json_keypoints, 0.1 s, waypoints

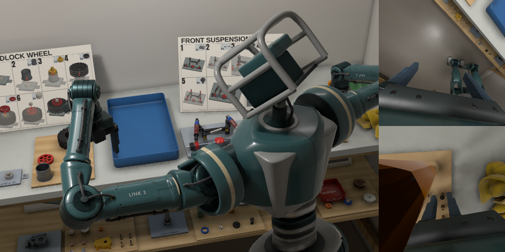R 270 -580 37, 0 0 -100, -43 -90 0, 24. L 339 372 308, 0 0 -100, 0 -100 0, 110. Base. Camera -733 849 1213, 65 -49 -58, -61 -79 -3
{"right": {"points": [269.9, -579.3, 157.0, 279.6, -559.6, 37.0, 260.5, -599.6, 37.1]}, "left": {"points": [339.0, 372.0, 427.9, 339.2, 306.9, 308.0, 338.9, 436.9, 307.9]}, "base": [0.0, 0.0, 0.000]}

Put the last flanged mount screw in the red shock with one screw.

{"right": {"points": [270.3, -579.3, 158.0, 274.9, -570.5, 38.0, 266.1, -588.8, 38.0]}, "left": {"points": [338.7, 371.2, 427.8, 338.9, 306.1, 307.9, 338.6, 436.1, 307.8]}, "base": [0.2, 0.4, 0.000]}
